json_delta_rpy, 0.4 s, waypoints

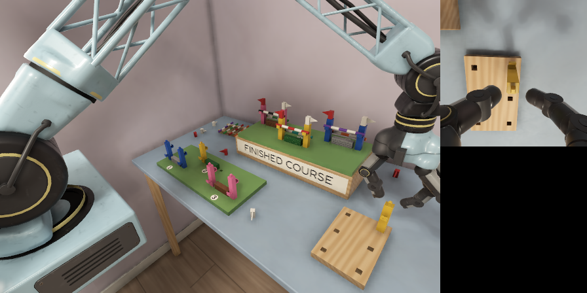R 647 -397 140, 0 -4 -100, -1 -100 4, 30, tips 0 -28 176, 30 122 159, 0 26 178, -30 125 157. Base. Camera 114 -432 544, 56 66 -50, 72 -69 -12

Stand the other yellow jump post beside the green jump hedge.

{"arm": {"position": {"x": 0.3, "y": -0.3, "z": -27.7}, "rotation": {"roll": 0.0, "pitch": 0.1, "yaw": 0.2}, "grip": 0.16, "thumb": {"thumb_x": 0.0, "thumb_y": 5.0, "thumb_z": 0.0}, "index": {"index_x": 0.0, "index_y": 3.0, "index_z": -2.0}, "middle": {"middle_x": 0.0, "middle_y": -4.0, "middle_z": 0.0}, "ring": {"ring_x": 0.0, "ring_y": 0.0, "ring_z": 0.2}}}
